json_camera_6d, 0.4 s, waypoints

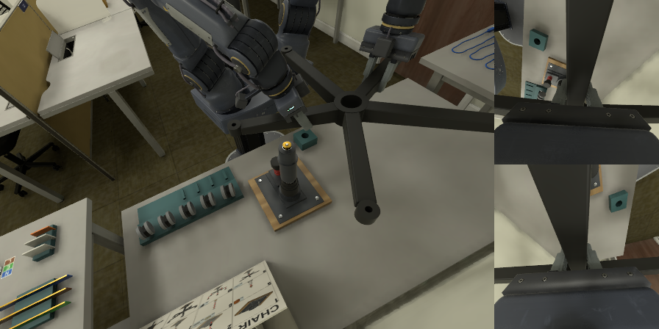R 140 -111 553, 58 42 70, -14 -79 60, 32. L 325 -207 578, 0 72 70, 69 51 -52, 32. Base. Camera 1426, -18 -57 -80
{"right": {"position": [0.140, -0.111, 0.553], "rotation": [-0.800, 0.448, 0.399, -0.145, -0.790, 0.596], "gripper": 0.032}, "left": {"position": [0.325, -0.207, 0.578], "rotation": [0.727, -0.478, 0.493, 0.687, 0.507, -0.521], "gripper": 0.032}, "base": [0.000, 0.000, 0.000]}

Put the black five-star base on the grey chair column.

{"right": {"position": [0.041, -0.076, 0.548], "rotation": [-0.807, 0.422, 0.414, -0.107, -0.792, 0.601], "gripper": 0.000}, "left": {"position": [0.228, -0.168, 0.571], "rotation": [0.757, -0.450, 0.474, 0.654, 0.534, -0.537], "gripper": 0.000}, "base": [0.000, -0.001, 0.000]}
